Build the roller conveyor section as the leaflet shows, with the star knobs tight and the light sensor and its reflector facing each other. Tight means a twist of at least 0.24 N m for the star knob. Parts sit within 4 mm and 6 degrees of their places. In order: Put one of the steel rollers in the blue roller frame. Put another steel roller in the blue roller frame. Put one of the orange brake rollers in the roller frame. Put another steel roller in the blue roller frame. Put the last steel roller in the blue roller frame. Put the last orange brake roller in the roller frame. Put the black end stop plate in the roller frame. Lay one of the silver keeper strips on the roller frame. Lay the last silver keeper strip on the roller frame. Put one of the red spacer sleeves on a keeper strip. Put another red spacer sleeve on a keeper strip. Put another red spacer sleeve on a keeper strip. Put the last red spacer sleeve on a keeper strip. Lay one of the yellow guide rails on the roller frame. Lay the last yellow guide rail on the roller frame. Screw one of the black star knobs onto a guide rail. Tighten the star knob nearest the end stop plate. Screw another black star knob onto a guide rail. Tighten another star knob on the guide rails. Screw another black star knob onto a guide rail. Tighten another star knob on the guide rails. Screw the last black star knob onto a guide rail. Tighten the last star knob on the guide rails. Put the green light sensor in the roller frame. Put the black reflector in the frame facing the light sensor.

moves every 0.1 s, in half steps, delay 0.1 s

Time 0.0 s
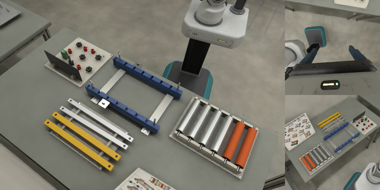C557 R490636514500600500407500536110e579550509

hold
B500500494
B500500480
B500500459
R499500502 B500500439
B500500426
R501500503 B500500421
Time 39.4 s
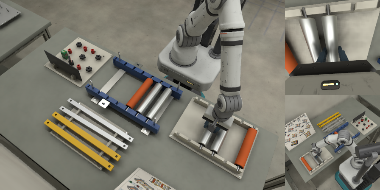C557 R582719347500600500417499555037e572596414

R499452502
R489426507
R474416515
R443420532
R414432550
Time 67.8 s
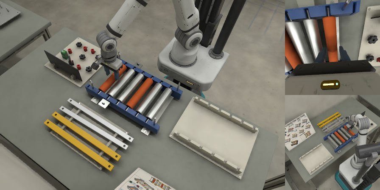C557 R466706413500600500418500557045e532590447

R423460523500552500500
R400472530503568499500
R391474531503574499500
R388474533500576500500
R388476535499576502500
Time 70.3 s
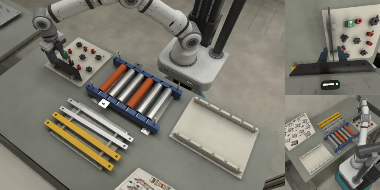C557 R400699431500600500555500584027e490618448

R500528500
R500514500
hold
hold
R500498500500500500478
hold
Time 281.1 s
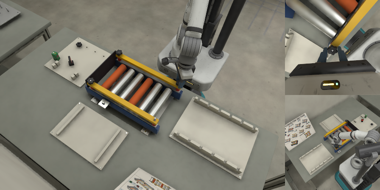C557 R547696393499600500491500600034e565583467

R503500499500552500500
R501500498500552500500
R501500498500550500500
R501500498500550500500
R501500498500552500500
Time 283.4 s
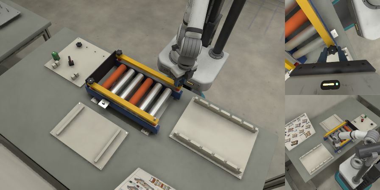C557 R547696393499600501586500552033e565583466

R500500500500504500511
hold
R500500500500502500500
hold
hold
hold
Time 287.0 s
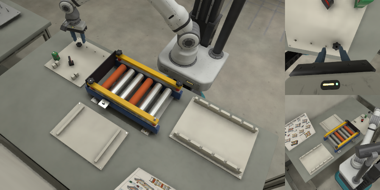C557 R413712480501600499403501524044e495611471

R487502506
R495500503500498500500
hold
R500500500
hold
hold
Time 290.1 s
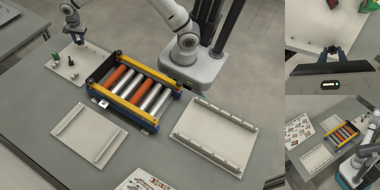C557 R415714475500600500401500512033e497610469

R577444401500446500500
R579440400498444499500
R580438398499444497500
R580438398499444497500
R580438398498444499500
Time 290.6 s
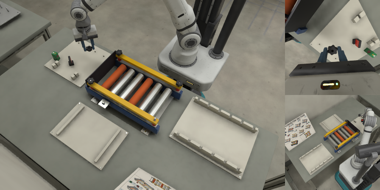C557 R438698447500600500409500459033e521593456

R580440398498444499500
R580444398501442498500
R578466397501442498500
R578492397498444499500
R578506397499444497500
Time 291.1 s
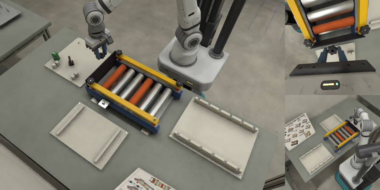C557 R459686420500600501442500418033e539587451

R578508397499444497500
R578508397498444499500
R580506398498444499500
R578504397498442499500
R578502397499442497500
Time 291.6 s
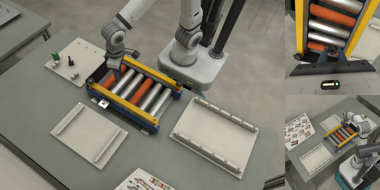C557 R480688394500600501490501400033e545586446

R578500397499444497500
R579498395498444499500
R579498395498444499500
R578500397498444499500
R574500402499446497500
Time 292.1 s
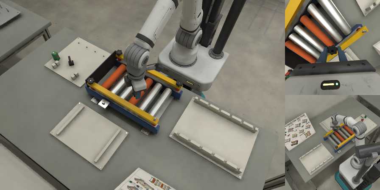C557 R499688370500600501537501407033e547587438

R568500409499452497500
R556502426498460499500
R542504444498470499500
R523506468498482499500
R511508485
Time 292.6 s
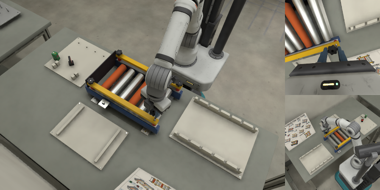C557 R517688348500600500571500430033e549591426

R504506495500498500500
R501504498
hold
hold
hold
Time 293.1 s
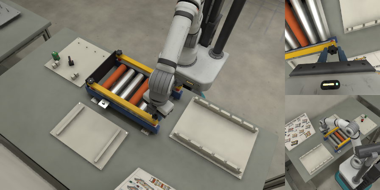C557 R517690347500600500573500431033e549591425

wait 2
R500502500
R499506502
R499510502
R499512502
R502512501
R502512501
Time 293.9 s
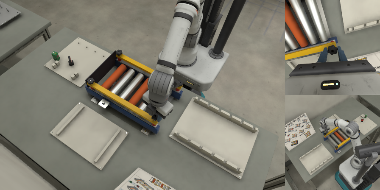C557 R517692347500600500573500431033e549592425

R500512500
R500512500
R500510500
R500508500
hold
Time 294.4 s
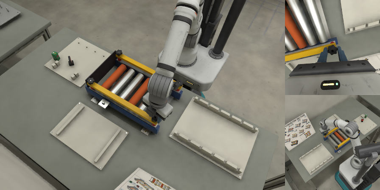C557 R517695347500600500573500431033e548592423

hold
R500500500500548500500
R500500500500598500500
R500500500500618500500
R500500500500618500500
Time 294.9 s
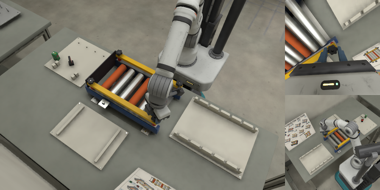C557 R517696347500600500525500403033e548592423

R500500500500618500500
R500500500500618500500
R500500500500618500500
R499500502500618500500
R499502502500618500500
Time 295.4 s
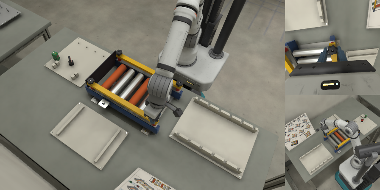C557 R517696347500600500426500433033e548592424

R499502502500618500500
R499502502500618500500
R499502502500620500500
R499502502500620500500
R499502502500618500500
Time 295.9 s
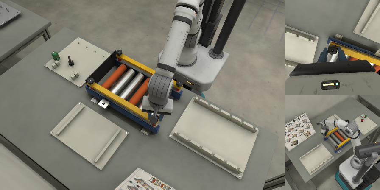C557 R517696347500600500403500524033e548592424

R499502502500618500500
R499502502500618500500
R499502502500618500500
R502502501500618500500
R502502501500620500500
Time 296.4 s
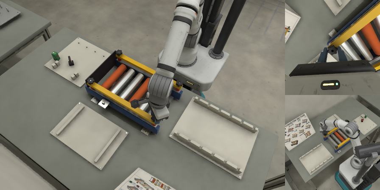C557 R517696347499600500487500599033e549592423

R502502501500620500500
R502502501500618500500
R500502500500618500500
R500502500500618500500
R500502500498618499500
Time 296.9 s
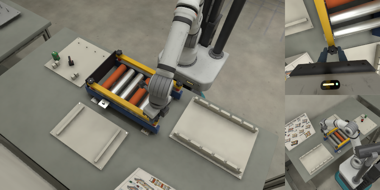C557 R517696347499600501575500566033e548592423

R500502500498620499500
R500502500500612500500
R500502500500570500500
R500502500500526500500
hold
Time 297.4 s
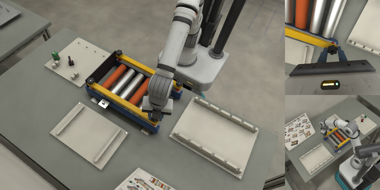C557 R517696347500600500599500486033e548593423

hold
R500502500500498500510
R500502500500490500500
R500502500500448500500
R500500500500404500500
R500500500500382500500
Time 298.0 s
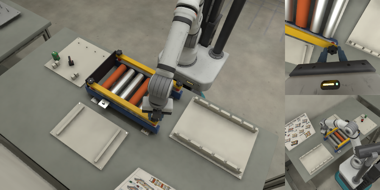C557 R517696347500600500600500510033e548592423

R500500500500378500500
R500500500500380500500
R500500500500380500500
R500500500500380500500
R500500500500380500500
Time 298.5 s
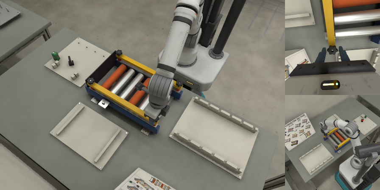C557 R517696347499600500546500589043e548592423

R500500500500380500500
R500500500500380500500
R500498500500380500500
R500498500500380500500
R500500500500380500500
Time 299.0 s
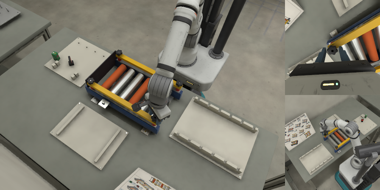C557 R517696347500600499433500574043e548592424

R500500500502380501500
R500500500499380502500
R502500501500380500500
R501498503500380500500
R500500500500380500500
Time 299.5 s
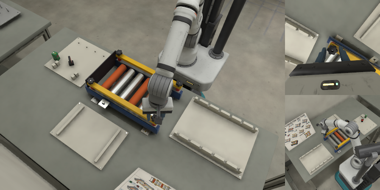C557 R517696347500600500401500484043e548592424

R500500500500380500500
R500500500500380500500
R500498500499378502500
R500498500499380502500
R500498500500380500500
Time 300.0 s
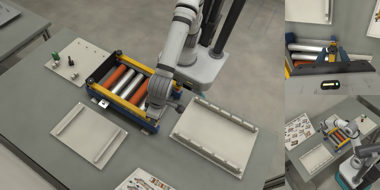C557 R517696347500600500481500402043e548592424

R500500500500380500500
R500500500500380500500
R500500500500388500500
R500500500500428500500
hold
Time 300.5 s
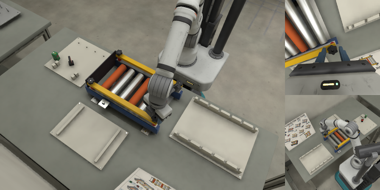C557 R517696347500600501575500434043e548593423

hold
hold
R500500500500500500479
R500498500500510500500
R500500500500550500500
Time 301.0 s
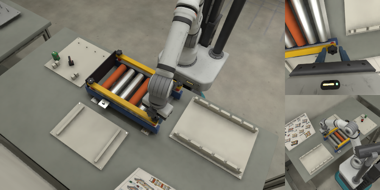C557 R517696347500600500577500436036e548592423

R500500500500594500500
R500500500500616500500
R500500500500620500500
R500500500500620500500
R500500500500620500500
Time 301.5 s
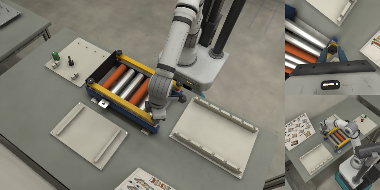C557 R517696347500600500489500401034e548592423

R500500500500620500500
R500500500500622500500
R500500500500622500500
R499500502500620500500
R499500502500620500500
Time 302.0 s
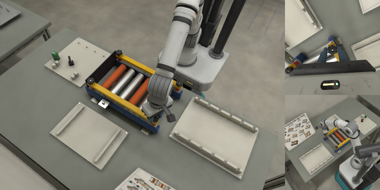C557 R517696347500600500410500456034e548592423

R499500502500620500500
R499500502500620500500
R499500502500620500500
R499500502500620500500
R499500502500620500500
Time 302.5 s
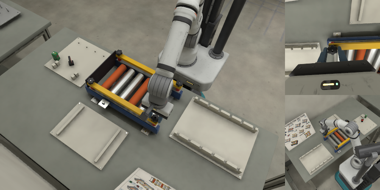C557 R517696347500600500427500568034e548592424

R500500500500620500500
R500500500500620500500
R500500500500620500500
R500500500500620500500
R500500500500622500500
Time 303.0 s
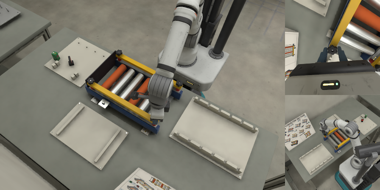C557 R517696347500600500517500598034e548592423

R500500500500622500500
R500500500500620500500
R500500500500620500500
R500500500500620500500
R500500500500612500500
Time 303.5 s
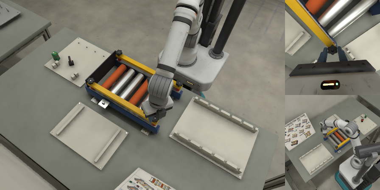C557 R517696347500600501598500517034e548593423

R500500500500572500500
hold
hold
hold
R500500500500500500510
R500500500500490500509
